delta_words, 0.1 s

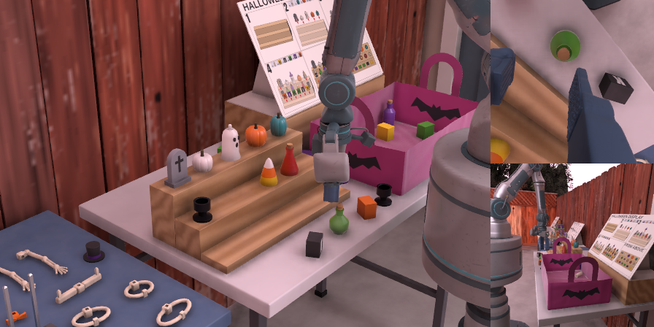R 182 762 1421, 0 100 0, -21 0 -98, 57. Base. Camera 861, 0 43 90, 100 1 0

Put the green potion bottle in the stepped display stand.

R right 0 tipaway 0 B476503500
